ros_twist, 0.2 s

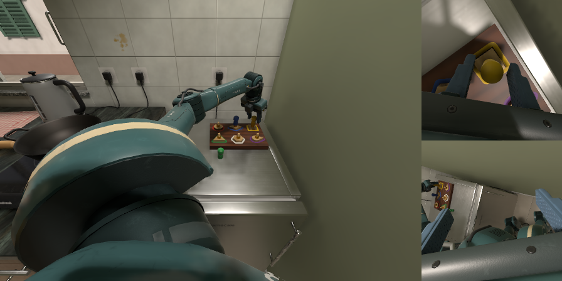R 187 -237 580, 60 31 -74, -2 -92 -40, 110. L 595 550 81, 34 8 -94, 22 -98 -1, 43. Base. Head 60 38. Camera 72 75 469, 39 68 -62, 87 -50 0

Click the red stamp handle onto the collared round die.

right_twist: {linear: {x: 0.000, y: 0.000, z: 0.000}, angular: {x: 0.00, y: 0.00, z: 0.00}}
right_gripper: {position: 0.110}
left_twist: {linear: {x: 0.001, y: 0.001, z: 0.004}, angular: {x: 0.00, y: 0.00, z: 0.00}}
left_gripper: {position: 0.046}
cmd_vel: {linear: {x: 0.000, y: 0.000}, angular: {z: 0.00}}
head: {pan: 0.00, tilt: 0.00}
